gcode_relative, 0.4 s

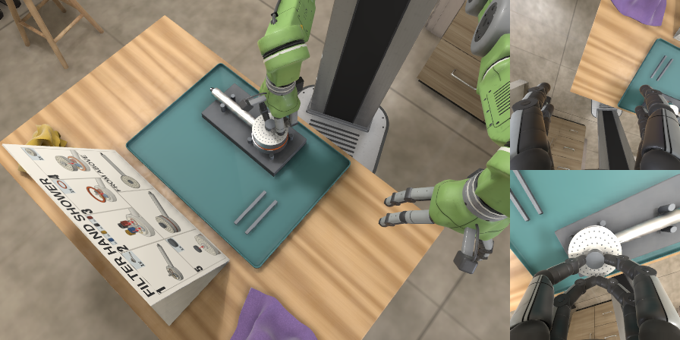R 435 -142 106, 0 0 -100, -67 -74 0, 20, tips 18 -18 146, 18 19 146, -18 7 144, -18 -3 144. L 632 189 294, 0 0 -100, 0 -100 0, 126, tips 18 74 147, 18 -74 147, -18 -74 147, -18 74 147. Base. Camera 869 -20 887, -35 -15 -92, -37 93 -1

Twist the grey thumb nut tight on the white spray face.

T1 G91 G1 X13.8 Y6.0 Z-0.2 A0.0 B0.1 C-44.8 S5.6
